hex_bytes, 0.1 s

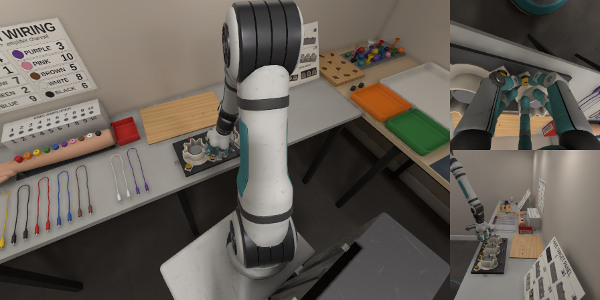R -40 747 540, -24 97 3, -96 -24 15, 30, tips 0 -23 147, 22 -7 147, 13 19 147, -13 19 146, -21 -7 147. Base. Head -37 54. Camera 816, 0 80 59, 100 0 0

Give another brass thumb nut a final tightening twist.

800800800800800800CF5800800800800800800800800800800800800800800800800800800800800
